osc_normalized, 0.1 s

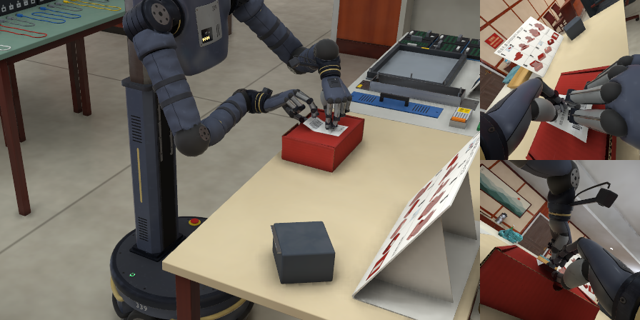R 446 32 896, 87 0 -50, 50 1 87, 16, tips 15 31 124, 24 61 125, 6 61 125, -10 40 63, -22 40 56. L 508 29 885, 10 -12 -99, -64 76 -15, 0, tips 15 -50 121, 22 -47 124, 5 -47 123, -10 -43 56, -22 -42 51. Base. Camera 1099 -1535 1624, -44 77 -46, 87 50 1

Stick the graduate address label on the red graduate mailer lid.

[-0.035, -0.001, 0.000, 0.000, 0.000, 0.000, 0.68, 0.000, 0.000, 0.000, 0.000, 0.000, 0.000, 0.000, 0.000, 0.000, 0.000, 0.000, 0.000, 0.000, 0.000, 0.000, 0.000, 0.000, 0.000, 0.000, 0.000, 0.000, 1.00, 0.002, 0.006, 0.000, 0.000, 0.000, 0.000, 0.000, 0.000, 0.000, 0.000, 0.000, 0.000, 0.000, 0.000, 0.000, 0.000, 0.000, 0.000]
